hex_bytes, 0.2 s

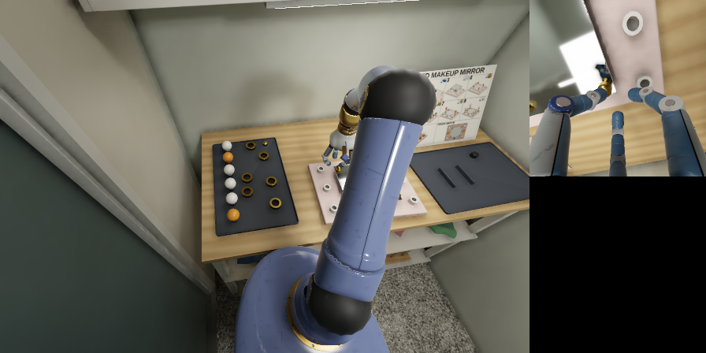R 261 628 542, 1 100 0, -76 1 65, 34, tips 0 -25 147, 22 12 147, -21 12 147. Base. Camera 706, 0 80 60, 100 0 0

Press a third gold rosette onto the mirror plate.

8218B27A68017FE897BF9800800800800800800800800800800800800
